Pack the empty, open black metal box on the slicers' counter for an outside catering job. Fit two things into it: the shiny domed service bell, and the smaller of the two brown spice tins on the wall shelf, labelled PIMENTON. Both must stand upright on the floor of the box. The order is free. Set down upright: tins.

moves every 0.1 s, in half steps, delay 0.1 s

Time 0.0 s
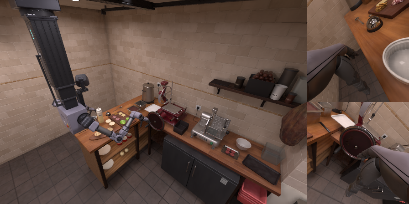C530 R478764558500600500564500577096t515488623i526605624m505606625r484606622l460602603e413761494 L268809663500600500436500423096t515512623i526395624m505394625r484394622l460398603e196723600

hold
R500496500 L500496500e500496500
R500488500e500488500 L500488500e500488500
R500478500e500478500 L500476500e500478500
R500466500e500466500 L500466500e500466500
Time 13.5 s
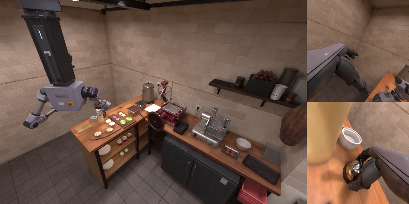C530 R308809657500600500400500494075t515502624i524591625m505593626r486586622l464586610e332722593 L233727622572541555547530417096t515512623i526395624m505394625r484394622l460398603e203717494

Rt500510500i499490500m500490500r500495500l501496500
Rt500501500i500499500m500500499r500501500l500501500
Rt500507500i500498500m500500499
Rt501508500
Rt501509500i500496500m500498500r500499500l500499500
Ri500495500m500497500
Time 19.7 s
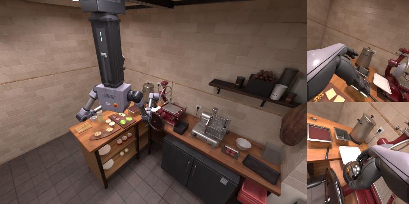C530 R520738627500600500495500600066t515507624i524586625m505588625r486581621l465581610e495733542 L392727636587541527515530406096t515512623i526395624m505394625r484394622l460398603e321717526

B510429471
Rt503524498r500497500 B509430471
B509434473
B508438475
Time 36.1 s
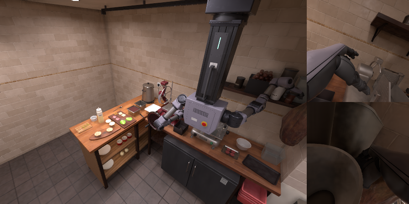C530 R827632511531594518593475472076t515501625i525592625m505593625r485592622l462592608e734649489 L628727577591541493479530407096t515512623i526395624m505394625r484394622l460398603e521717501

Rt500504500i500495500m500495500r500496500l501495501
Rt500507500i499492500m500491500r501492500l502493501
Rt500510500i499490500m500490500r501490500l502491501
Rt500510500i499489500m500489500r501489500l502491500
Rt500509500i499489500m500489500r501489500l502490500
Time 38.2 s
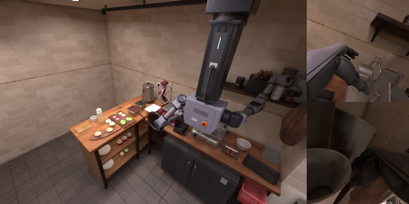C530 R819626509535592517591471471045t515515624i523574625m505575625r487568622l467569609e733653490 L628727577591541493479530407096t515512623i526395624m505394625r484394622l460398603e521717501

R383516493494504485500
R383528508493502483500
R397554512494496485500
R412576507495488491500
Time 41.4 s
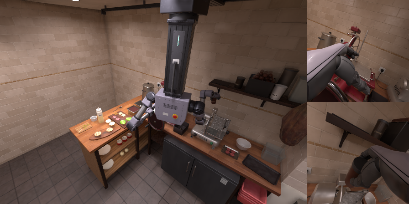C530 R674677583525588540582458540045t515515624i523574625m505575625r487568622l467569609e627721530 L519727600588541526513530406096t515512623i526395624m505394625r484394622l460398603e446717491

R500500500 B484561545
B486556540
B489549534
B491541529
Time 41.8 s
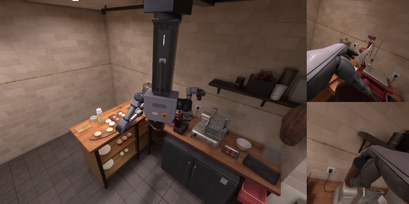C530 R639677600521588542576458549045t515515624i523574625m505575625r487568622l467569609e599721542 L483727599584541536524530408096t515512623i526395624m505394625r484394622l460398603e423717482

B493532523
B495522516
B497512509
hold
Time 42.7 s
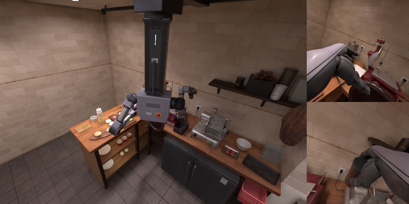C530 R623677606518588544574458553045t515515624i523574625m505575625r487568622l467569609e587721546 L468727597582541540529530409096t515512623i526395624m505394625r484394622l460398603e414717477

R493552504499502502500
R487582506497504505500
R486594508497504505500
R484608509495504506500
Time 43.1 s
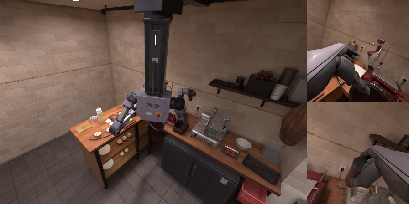C530 R622689607517589542575461552045t515515624i523574625m505575625r487568622l467569609e579728536 L468727597582541540529530409096t515512623i526395624m505394625r484394622l460398603e414717477

R485610506497504505500
R485604506497504505500
R483604507497504505500
R484606509497506505500
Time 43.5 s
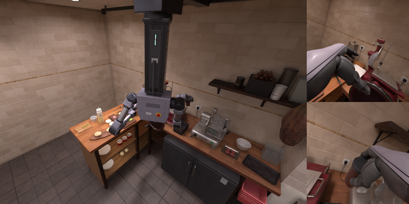C530 R618711608515591540578465551045t515515624i523574625m505575625r487568622l467569609e569735523 L468727597582541540529530409096t515512623i526395624m505394625r484394622l460398603e414717477

R486608508497506503500
R486606508497504503500
R484608509497504505500
R484606509497504505500
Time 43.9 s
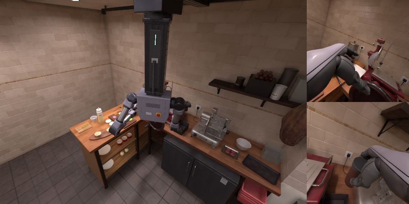C530 R615733610514592537581468549045t515515624i523574625m505575625r487568622l467569609e562737513 L468727597582541540529530409096t515512623i526395624m505394625r484394622l460398603e414717477

R484606509495504506500
R483608507495504506500
R483606507497504505500
R485604506497504505500
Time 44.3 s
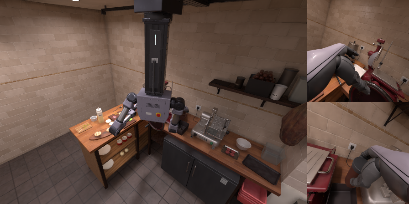C530 R612755612511593534584473548045t515515624i523574625m505575625r487568622l467569609e559738509 L468727597582541540529530409096t515512623i526395624m505394625r484394622l460398603e414717477

R486600508497504505500
R488584508497504505500
R491560505t504523496i499489498
R497532503
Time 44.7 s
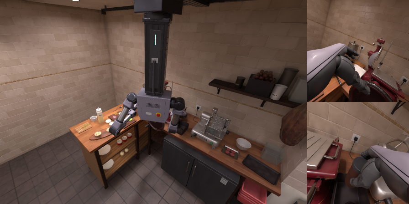C530 R609774613509594532586476546045t515515624i523574625m505575625r487568622l467569609e559738509 L468727597582541540529530409096t515512623i526395624m505394625r484394622l460398603e414717477

hold
hold
hold
hold
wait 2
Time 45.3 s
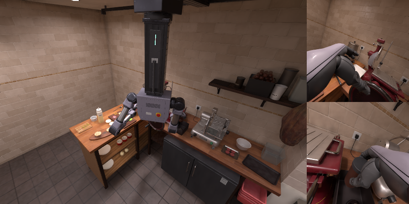C530 R609777614509594532586476546045t516514624i523574625m505575625r487568622l467569609e559738509 L468727597582541540529530409096t515512623i526395624m505394625r484394622l460398603e414717477

R502498499t501523496
hold
hold
hold
R502522501499508502500
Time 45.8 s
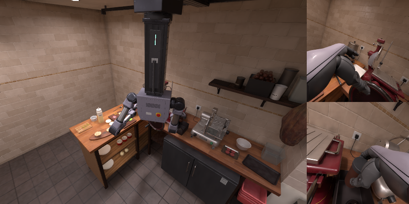C530 R609777613509594532586476546045t515514624i523574625m505575625r487568622l467569609e559738509 L468727597582541540529530409096t515512623i526395624m505394625r484394622l460398603e414717477

R505548503497516503500
R503578503497516503500
R502596501
R499600498
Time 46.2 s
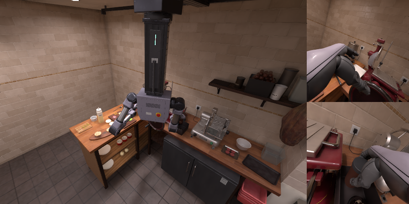C530 R610791614510595529590479538045t515515624i523574625m505575625r487568622l467569609e561737513 L468727597582541540529530409096t515512623i526395624m505394625r484394622l460398603e414717477

R499590498500500500500
R498564501
R500542500
R500526500
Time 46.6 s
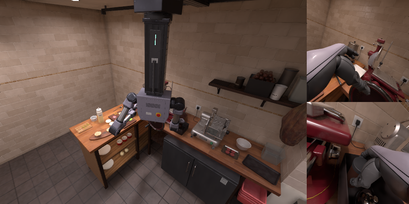C530 R609806614510595529590479538045t515515624i523574625m505575625r487568622l467569609e564736517 L468727597582541540529530409096t515512623i526395624m505394625r484394622l460398603e414717477

R500520500
R500512500
R500504500
hold
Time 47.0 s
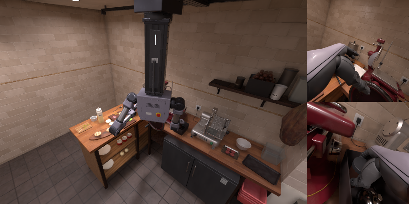C530 R609808614510595529590479538045t515515624i523574625m505575625r487568622l467569609e565736518 L468727597582541540529530409096t515512623i526395624m505394625r484394622l460398603e414717477

hold
Rt501512499i500494499m500496499
Rt500499500i500499500m500499500
Ri500501500m500501500r500501500l500501500
hold
Rt501500500i500501500m500501500r500502500l500502500
Rt500499500i500501500m500501500r500502500l500502500
Rt500496500i500505500m500505500r500505500l499505500
Rt500494500i501510500m500508500r499511500l498511500
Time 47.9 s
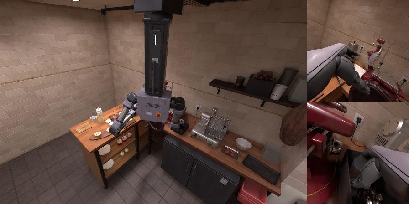C530 R609809614510595529590479538052t515511625i523577625m505578625r487571622l467572609e565736518 L468727597582541540529530409096t515512623i526395624m505394625r484394622l460398603e414717477

Rt500492500i501512500m500510500r499513500l497517500
Rt500496500i501508500r499514500l498511500
Ri500503500
Rl500502500
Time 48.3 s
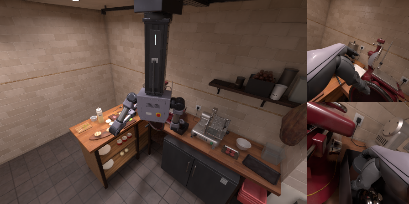C530 R609809614510595529590479538068t515505625i524588625m505588625r486587622l464586610e565736518 L468727597582541540529530409096t515512623i526395624m505394625r484394622l460398603e414717477

R500488500l500501500
R502468499l500501500
R502450499l500501500
R500440500
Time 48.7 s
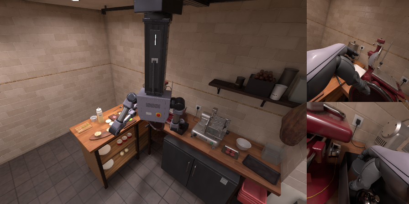C530 R610803614510595529590479538068t515505624i524588625m505588625r486588622l463588609e563737515 L468727597582541540529530409096t515512623i526395624m505394625r484394622l460398603e414717477

R500428500t500496500i500504500m500504500r500504500l499504499
R500412500t500493500i501507500m500508500r499508500l499506498
R501400502t500490500i501510500m500510500r499510500l498508497
R501392502t500489500i501510500m500511500r499511499l498508497
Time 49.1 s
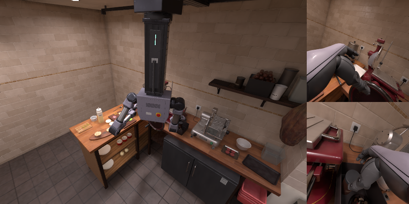C530 R610786614510595529590479538082t515498625i525596626m505595625r485596622l462594607e560737512 L468727597582541540529530409096t515512623i526395624m505394625r484394622l460398603e414717477

R500402500t500490499i501510499m500511500r499510499l498508496
R500424500r499507500l499506497
R500452500t500497499
R501476502r500501500
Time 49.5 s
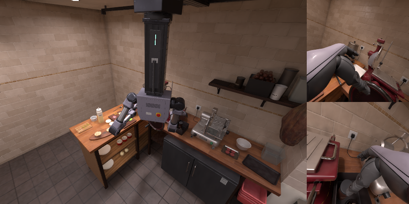C530 R610770614510595529590479538096t515489623i526605625m505606626r484606622l460602603e557737513 L468727597582541540529530409096t515512623i526395624m505394625r484394622l460398603e414717477

hold
hold
hold
hold
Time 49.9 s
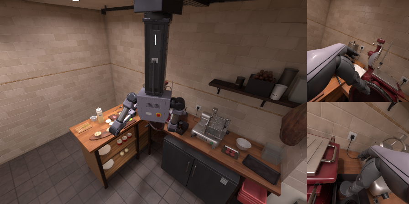C530 R610769614510595529590479538096t515488623i526605625m505606626r484606622l460602603e557737513 L468727597582541540529530409096t515512623i526395624m505394625r484394622l460398603e414717477

hold
hold
hold
hold
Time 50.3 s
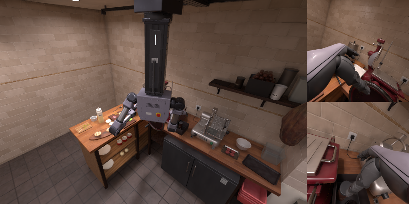C530 R610769614510595529590479538096t515488623i526605625m505606626r484606622l460602603e557737513 L468727597582541540529530409096t515512623i526395624m505394625r484394622l460398603e414717477

done
